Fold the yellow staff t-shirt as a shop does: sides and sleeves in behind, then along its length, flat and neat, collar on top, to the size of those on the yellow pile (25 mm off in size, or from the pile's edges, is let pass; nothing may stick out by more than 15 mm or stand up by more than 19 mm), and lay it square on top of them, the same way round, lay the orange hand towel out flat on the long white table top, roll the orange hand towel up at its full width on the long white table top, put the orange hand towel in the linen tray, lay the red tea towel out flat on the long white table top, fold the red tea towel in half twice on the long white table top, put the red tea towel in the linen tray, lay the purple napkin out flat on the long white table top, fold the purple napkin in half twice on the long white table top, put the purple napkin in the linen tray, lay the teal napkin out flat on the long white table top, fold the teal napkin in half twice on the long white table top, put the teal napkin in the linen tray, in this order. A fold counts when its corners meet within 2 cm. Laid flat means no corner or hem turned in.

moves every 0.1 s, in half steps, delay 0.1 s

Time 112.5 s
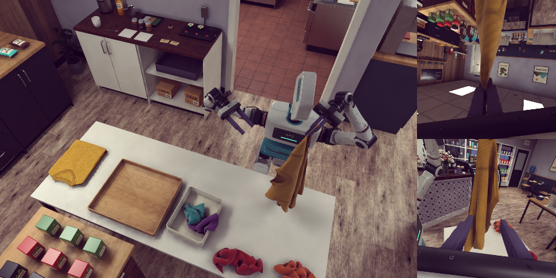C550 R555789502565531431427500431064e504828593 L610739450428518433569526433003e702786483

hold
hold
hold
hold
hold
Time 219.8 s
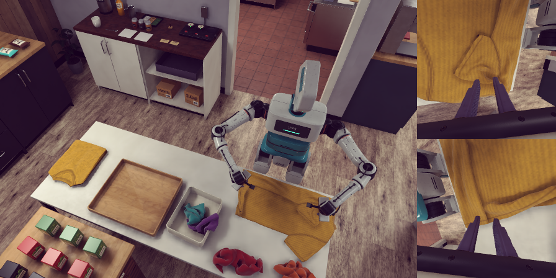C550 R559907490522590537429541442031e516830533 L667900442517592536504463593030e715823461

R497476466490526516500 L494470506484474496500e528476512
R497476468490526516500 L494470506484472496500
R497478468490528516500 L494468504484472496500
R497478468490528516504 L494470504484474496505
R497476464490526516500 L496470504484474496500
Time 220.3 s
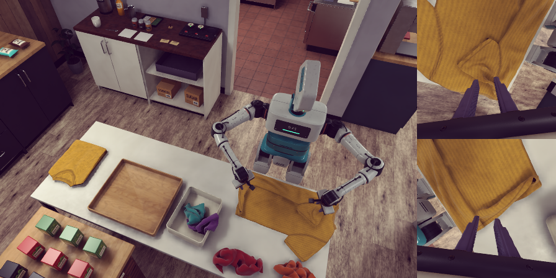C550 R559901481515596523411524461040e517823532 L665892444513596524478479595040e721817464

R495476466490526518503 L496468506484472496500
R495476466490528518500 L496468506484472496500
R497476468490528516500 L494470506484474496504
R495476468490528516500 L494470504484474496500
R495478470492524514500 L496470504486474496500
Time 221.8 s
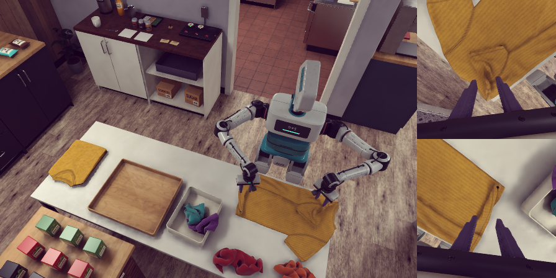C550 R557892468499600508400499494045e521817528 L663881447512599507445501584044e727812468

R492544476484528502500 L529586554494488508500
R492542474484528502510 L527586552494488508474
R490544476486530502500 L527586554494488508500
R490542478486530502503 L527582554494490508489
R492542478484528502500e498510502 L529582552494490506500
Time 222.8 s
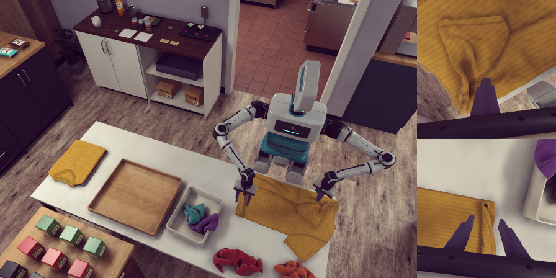C550 R553911458494599487407499536058e519824529 L677923470501600499431501573000e746828480

L522522490
L528506478
L530500472
L532500471
L532500471
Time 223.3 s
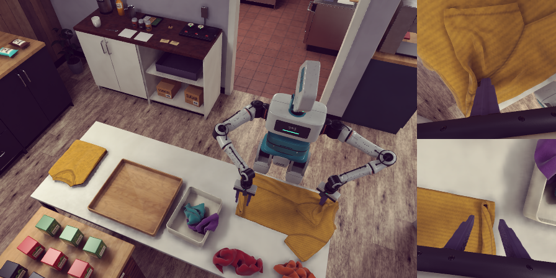C550 R553911458494599487407499536058e519824529 L684927465501600500431501573000e750828484

L530500472
L530500472
L532500471
L532500471
L530496472500500500514
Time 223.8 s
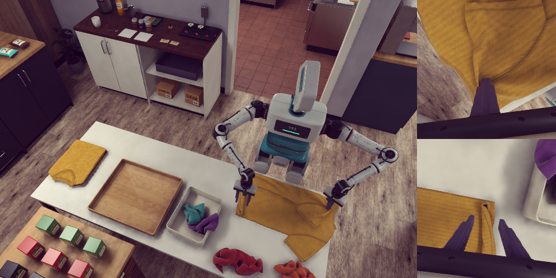C550 R553910458494599487407499536058e519824529 L693927457501600500432501573000e753828488

L517474470500500500508
L505450466500500500513
L501438466
L495440464498500500509e494484492
L467454455496496502500e478482472
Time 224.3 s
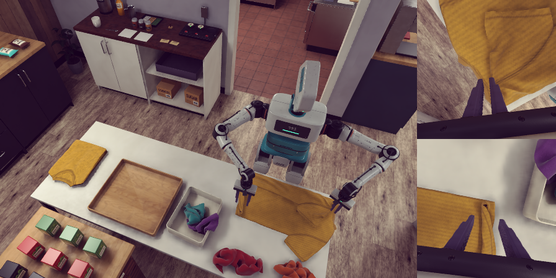C550 R553910458494599487407499536058e519823529 L696916448500600500431500573019e754825489

L437468447494494504507e461484453
L425474441492492506500e455486449
L423472441490490508506
L423472441490490508500
R500500500 L425474441492492508507
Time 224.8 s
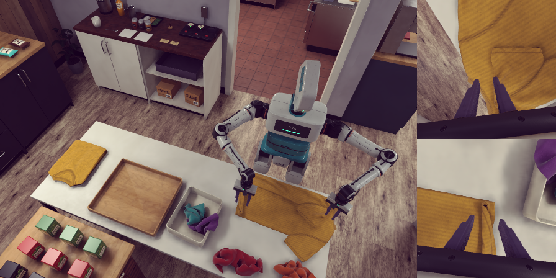C550 R553910458494599487407499536058e519823529 L678907433495600493426501568032e741822476

L425474441492492508500
L425474443490490508506e443484463
L423472443490490506500e441486465
L429472445490492506500e443492469
L455486467
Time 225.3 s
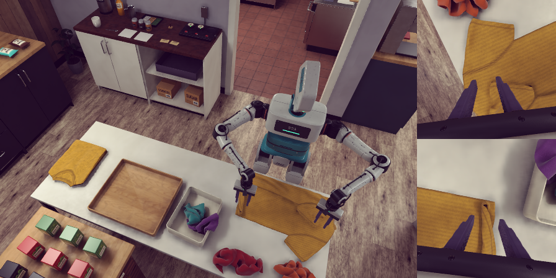C550 R553910458494599487407499536058e519823529 L657899417490598485421501561045e725819466

L486496488
hold
hold
R500506494500502500496 L484520474494510506500
R498512486500502500492 L465542449490518510503
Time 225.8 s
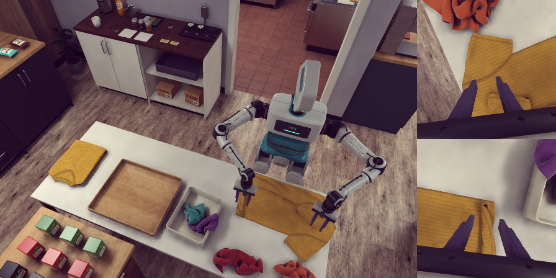C550 R553910458494599487407499536058e520824528 L653898414488598482421501561045e723820465

R498516484 L459552441490522510500
R498514484500500500487 L459552441490524510497
R500514486 L459550441488524512500
R500514486500500500496 L459548439488522512493
R498514486 L459550439488522512500
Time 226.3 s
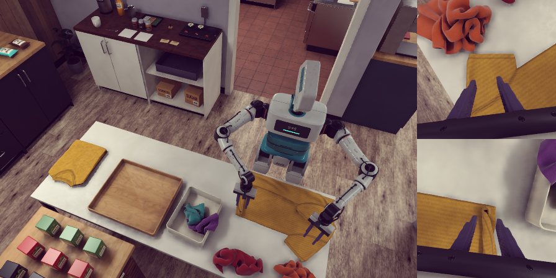C550 R553914454494599487407499537041e522826525 L642912398474594478436500576041e712831461

R498516486 L459548443488522510500e442544491
R498528488 L467544461492514506500
R496540492 L478538478
R496544494 L484538486
R498542492 L486536488
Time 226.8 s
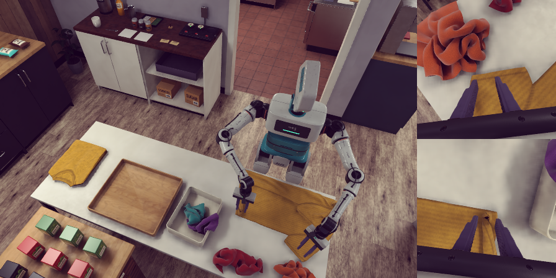C550 R552922451494599487407499537041e525832523 L634924387465591477446500584041e698841460

R500532494 L490528492
R500520498 L496516496
L500508500
R500502500
hold
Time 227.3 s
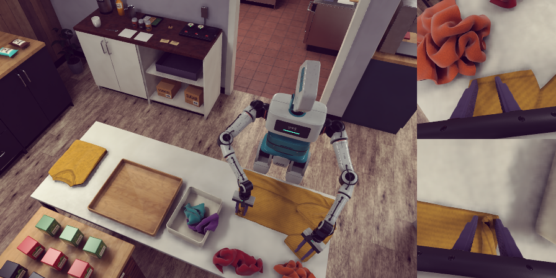C550 R552928450494599487407499537041e526835522 L632929386465591476445501584040e695844460

hold
hold
R500500500500500500494 L500504500500500500492
hold
hold
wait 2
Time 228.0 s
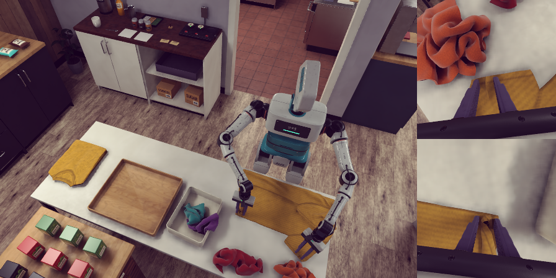C550 R552928450494599487407499537035e526835522 L632929386465591476445501584033e695844460

hold
R500500500500500500493 L502504502500500500493
hold
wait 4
L502504500502500498504
hold
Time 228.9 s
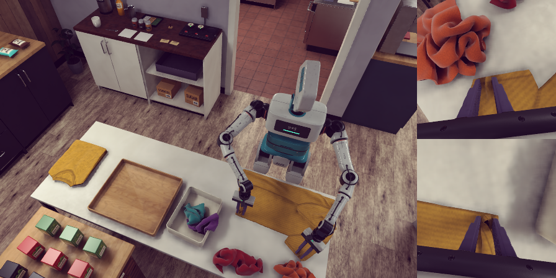C550 R552928450494599487407499537028e526835522 L632929386465590476445501584026e695844460

hold
hold
L502504500500500500497
hold
hold
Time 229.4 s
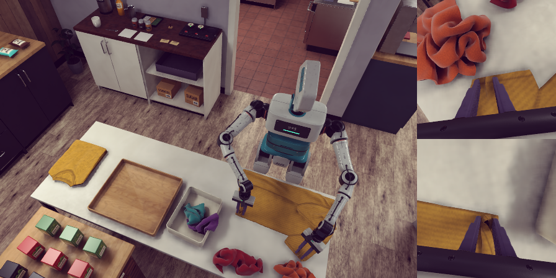C550 R552928450494599487407499537028e526835522 L632929386465591476445501584028e695844460

hold
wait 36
R500502500500500500491 L500504502500500498492
hold
hold
L502504502502500500504
